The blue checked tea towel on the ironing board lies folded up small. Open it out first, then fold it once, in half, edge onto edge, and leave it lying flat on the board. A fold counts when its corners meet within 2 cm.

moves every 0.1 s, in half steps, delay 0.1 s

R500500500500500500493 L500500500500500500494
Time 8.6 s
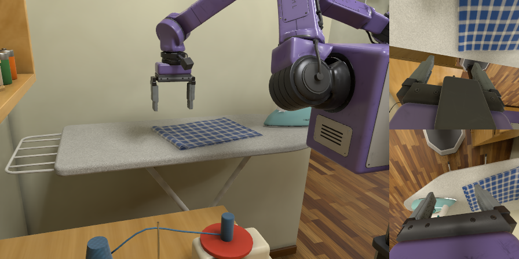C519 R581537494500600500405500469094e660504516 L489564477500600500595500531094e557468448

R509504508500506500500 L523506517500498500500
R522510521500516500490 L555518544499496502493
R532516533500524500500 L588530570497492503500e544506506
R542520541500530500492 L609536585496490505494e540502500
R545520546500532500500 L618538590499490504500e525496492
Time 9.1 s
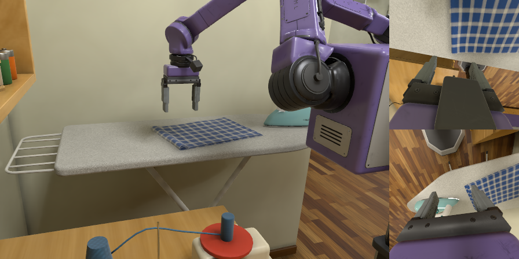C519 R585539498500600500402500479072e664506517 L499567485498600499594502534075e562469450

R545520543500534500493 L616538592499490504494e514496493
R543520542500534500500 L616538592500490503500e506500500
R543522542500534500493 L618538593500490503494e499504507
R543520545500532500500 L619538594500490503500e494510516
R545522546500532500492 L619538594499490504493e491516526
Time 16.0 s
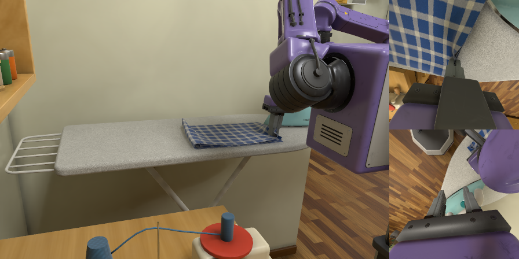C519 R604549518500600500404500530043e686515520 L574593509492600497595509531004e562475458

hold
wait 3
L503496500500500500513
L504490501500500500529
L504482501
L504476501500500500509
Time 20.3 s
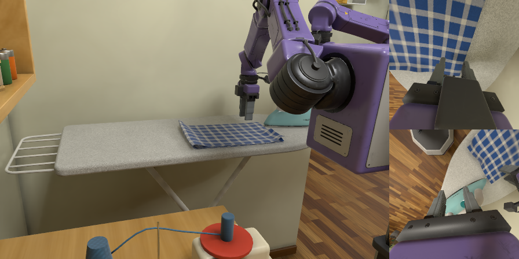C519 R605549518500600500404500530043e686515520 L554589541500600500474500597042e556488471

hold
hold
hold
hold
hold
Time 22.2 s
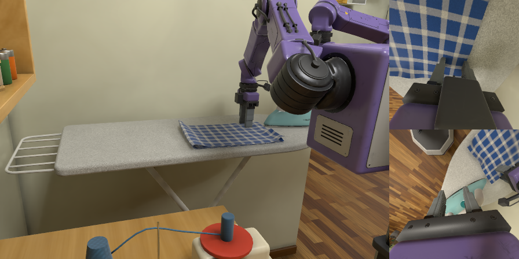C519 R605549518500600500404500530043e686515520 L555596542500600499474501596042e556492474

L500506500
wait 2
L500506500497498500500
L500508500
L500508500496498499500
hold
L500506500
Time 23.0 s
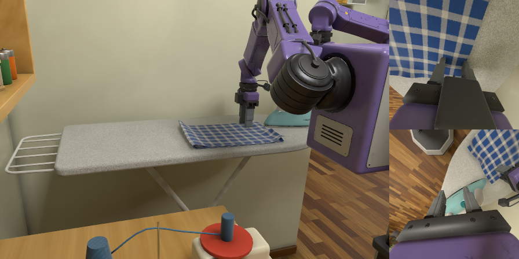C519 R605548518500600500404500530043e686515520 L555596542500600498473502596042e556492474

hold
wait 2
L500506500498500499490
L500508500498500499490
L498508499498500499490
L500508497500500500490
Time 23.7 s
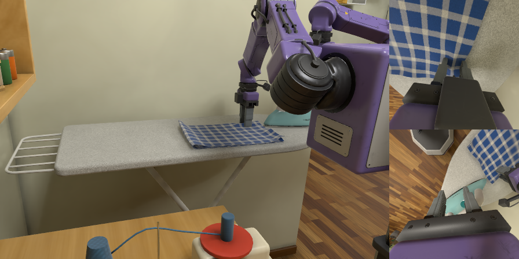C519 R605549518500600500404500530043e686515520 L555596542501600497473503596032e556493474

L500508497500498500490
L500508497497498500492
L501508496497498500490
L500508497497500500492
L501508496498500499494
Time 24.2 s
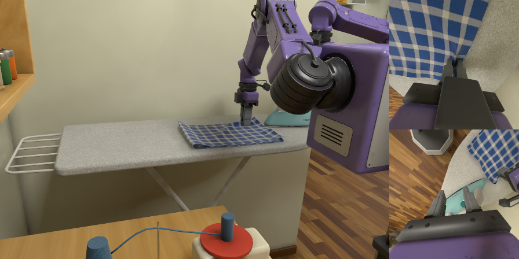C519 R605549518500600500404500530043e686515520 L555596542501600498472503596012e556493474

hold
L501508496
hold
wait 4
L499490492
L496470486
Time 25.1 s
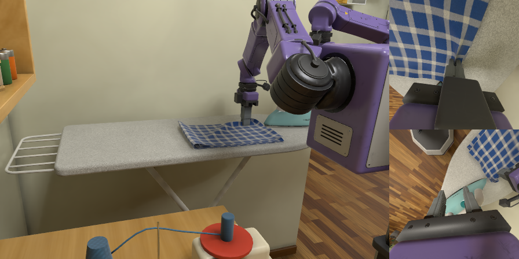C519 R605549518500600500404500530043e686515520 L555596542501600498472502596004e556493474

L494452482498498499495
L493440484500498500500
L496452486
hold
hold
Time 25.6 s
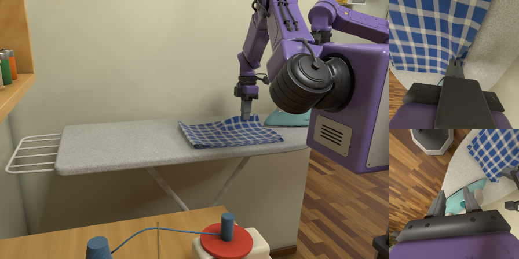C519 R605549518500600500404500530043e686515520 L554588539501600497472503596002e556487470

hold
hold
hold
hold
hold
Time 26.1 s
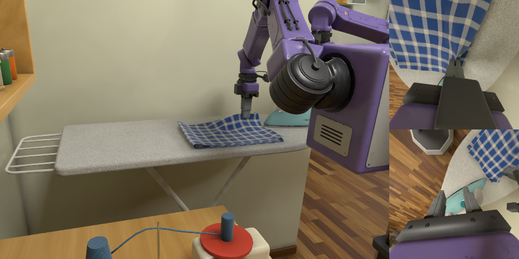C519 R605549518500600500404500530043e686515520 L554587539501600497471503596002e556486470

hold
L492500469500516500500
L485498440502532501500
L477496412502544501500
L476496398503550500500
L476496395500552500500
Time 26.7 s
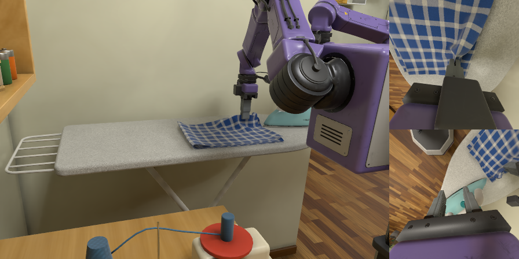C519 R605549518500600500404500530043e686515520 L552587533500600498483502598002e554482466

L476496395500554500500
L475498397500554500500
L472498397500554500500e453458431
L465498399500552500500
L458498404500552500500
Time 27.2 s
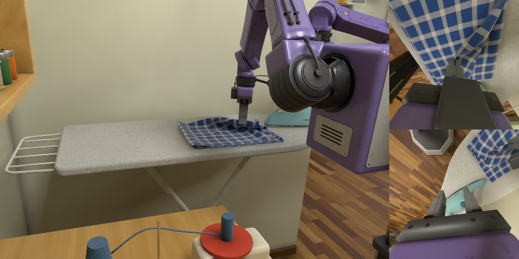C519 R605549518500600500404500530043e686515520 L547586514500600499517501599002e548472454

L448498411500552500500
L440498417500552500500
L430498422500554500500
L425500425500552500500
L419500426499554502500
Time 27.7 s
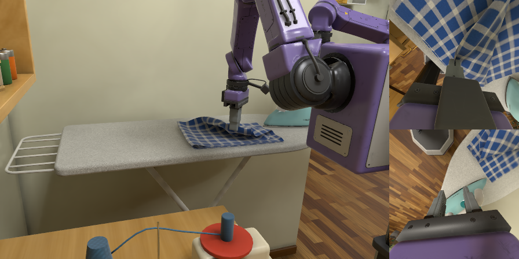C519 R605549518500600500404500530043e686515520 L537585497500600500549500587002e537467441

L418502427499552502500e432506426
L416500426499552502500
L418500427499552502500
L414500432499552502500e453510426
L413502436499554502500e492496457
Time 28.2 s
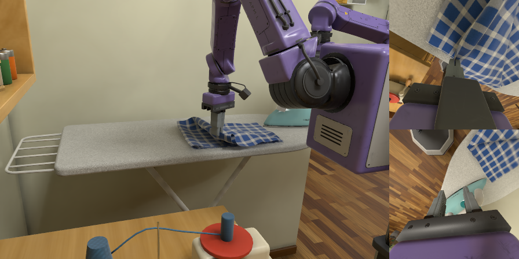C519 R605549518500600500404500530043e686515520 L521585483500600500576500565002e524468426

L408502445499552502500e514488480
L404500455499552502500e520488496
L399498467499552502500e498500493
L395498476499554502500e475514486
L389500482500554500500e456526481
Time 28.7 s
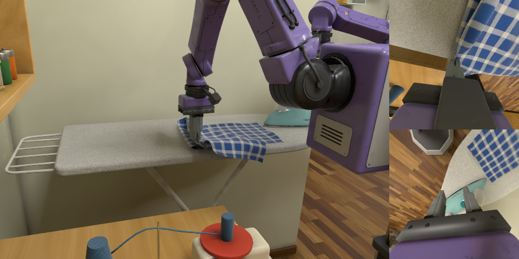C519 R605549518500600500404500530043e686515520 L504586473500600500593500536002e523468420

L387502488500554500500e451530484
L388500496502552501500e454530495
L390500503500552503500e461530509
L393500511500552503500e465530523
L394500520500552503500e459538523
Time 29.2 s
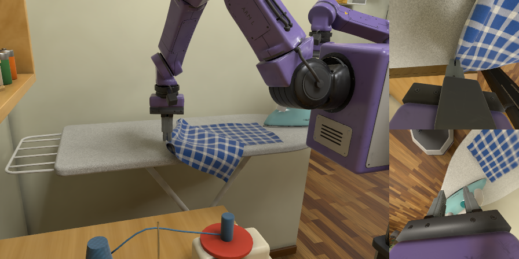C519 R604549518500600500404500530043e686515520 L484586471500600500600500502002e514473418

L394500528500554503500e452546519
L395500537502554501500
L401500539500554500500
L408500543502552501500
L415500544500552503500
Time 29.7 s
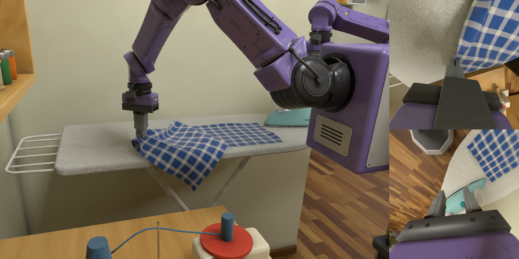C519 R604549518500600500404500530043e686515520 L464586476500600500594500467002e505482421

L420500545500552503500
L423500547502552504500
L427502548502552504500
L432502552503552505500
L435502555503552505500
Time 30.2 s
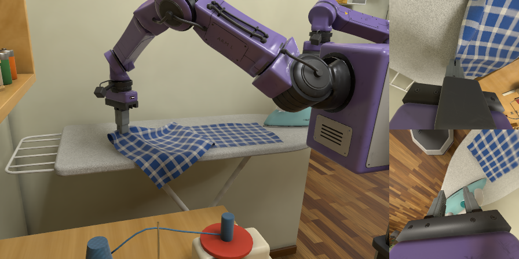C519 R604549518500600500404500530043e686515520 L447586486499600500576501435002e496497428

L439502553503552505500
L442502553503552505500
L446504551503552505500
L450504549503550505500
L464504535502538504500
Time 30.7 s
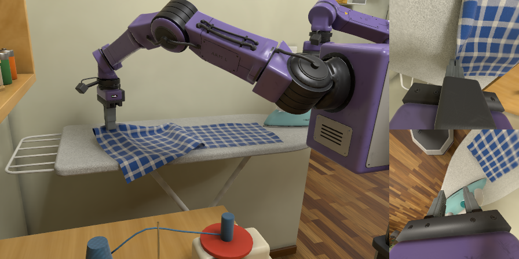C519 R604549518500600500404500530043e686515520 L437586495497600502552503415002e494506436

L481502523
hold
hold
hold
hold
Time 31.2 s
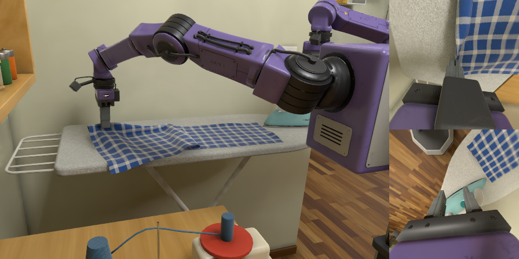C519 R604549518500600500404500530043e686515520 L432587499496600503538505408002e494512441

hold
hold
L482502511507502511500
L466506524513506519500
L455510535519508527500
L452512543519510530500
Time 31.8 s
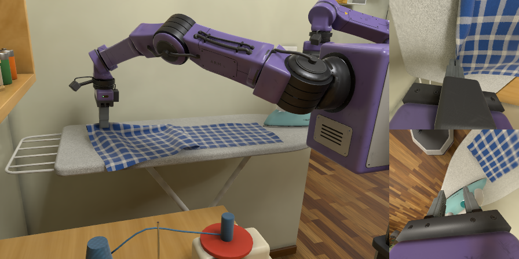C519 R605549518500600500404500530043e686515520 L429588502489599508535511407002e494513442

L458512549521512531500
L467512551518512528500
L479508540513510522500
hold
L494502510
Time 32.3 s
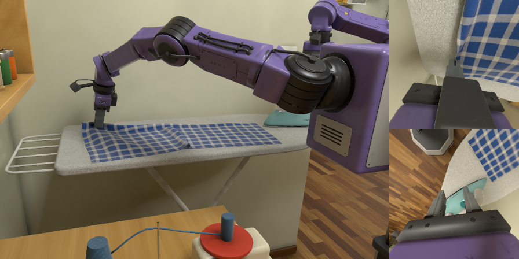C519 R605549518500600500404500530043e686515520 L423590509475595519527525407002e494514443

hold
L499500502502500501500
hold
L500500500
hold
R497502497500502500500
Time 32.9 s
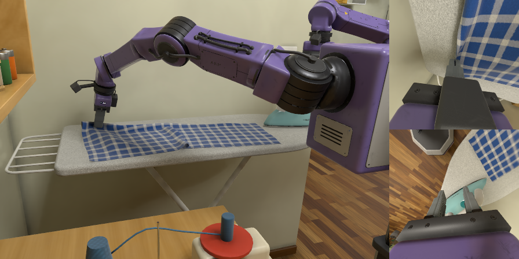C519 R605549518500600500404500530043e686515520 L423590510474594520526527407002e495514443

R482520490500516500500
R466540481500530500500
R450558476500544500500
R442564472500550500500
R439568469500554500500
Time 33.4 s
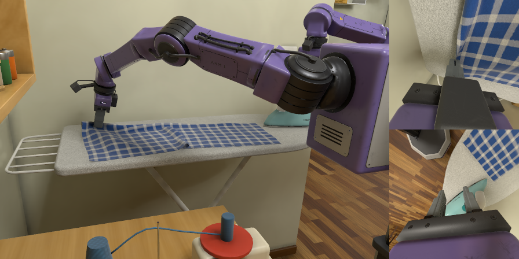C519 R598555515500600500412500547043e680519522 L423590510474594520526527407002e495514443

R439568469500554500500
R441568468500554500500
R439568469500554500500e439562501
R439570469502554501500e440560496
R439570469502554501500e438562492
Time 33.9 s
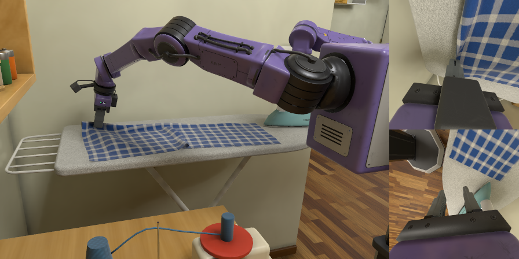C519 R588567510501600500431501572043e670527523 L423590510474594520526527407002e495514443

R439570469502554501500
R441568468500554503500
R441568468499554502500
R442564469499550502500
R456548478500538500500
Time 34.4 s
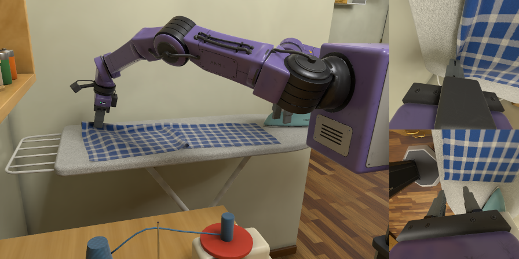C519 R576581504501600500463501593043e657540520 L423590510474594520526527407002e495513443

hold
R490512494502510501500
hold
hold
hold
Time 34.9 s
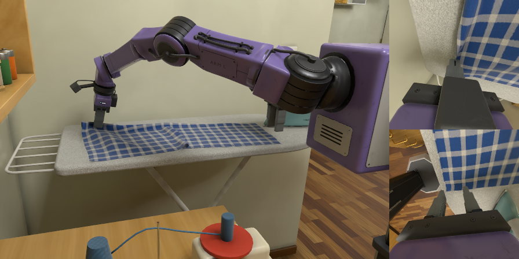C519 R572585502500600500473500596043e653542519 L423590510474594520526527407002e495514443

hold
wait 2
R499518502
R497538503
R493556505
R492558503
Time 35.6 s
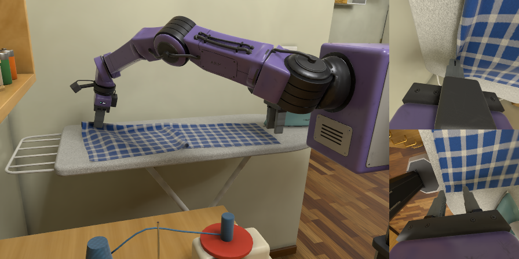C519 R572588502500600500473500596043e654544518 L423590510474594520526527407002e495514443

R495544503
R497526500
hold
hold
hold
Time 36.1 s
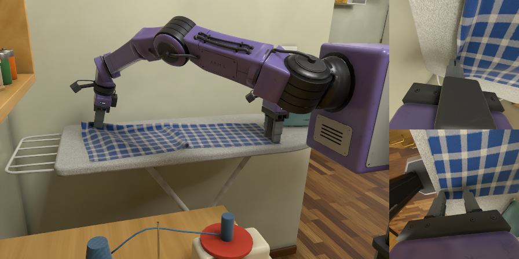C519 R571595502500600500473500596043e653548517 L423590510474594520526527407002e495514443

hold
R500502500
R500504500
R500506500
R500508500
R500510500
R500510500
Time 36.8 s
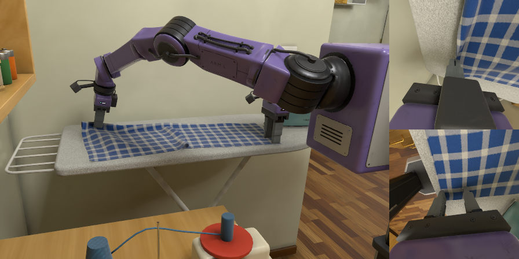C519 R571596502500600500473500596043e653548517 L423590510474594520526527407002e495514443

R500510500500498500500
hold
hold
hold
L491502498502500501500
L483502496503502505500
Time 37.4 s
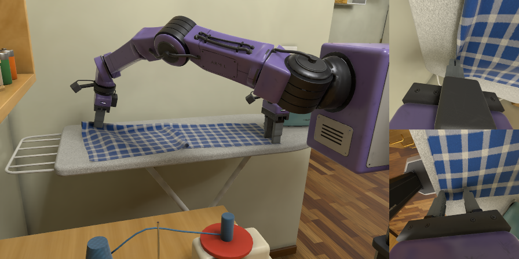C519 R571596502500600500472500596043e653548517 L423590510474594520526527407002e494514443

L475504492503502508500
R500508500 L471504491503502508500
L471504491503502508500
R500506500 L472504492503502508500
L478504495
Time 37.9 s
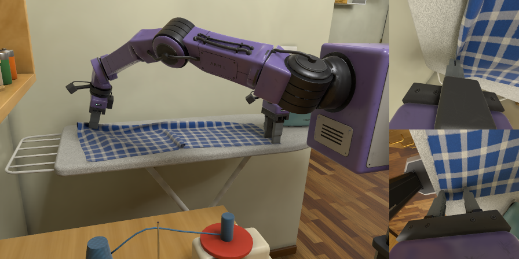C519 R571596502500600500472500596043e653548517 L418590508470593522523530407002e494515442

hold
L493502499500500503500
hold
hold
hold
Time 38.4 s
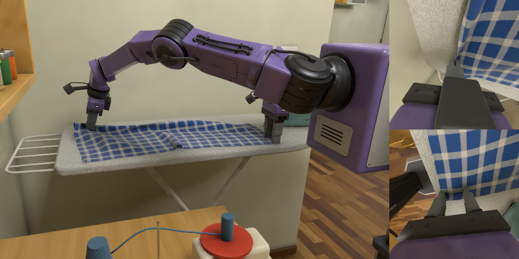C519 R571596502500600500472500596043e653548517 L417591508468592523522531408002e493515441

L499504507500500500513
L498508514500500500529
L499510523
L499508526500500500511
L500496524
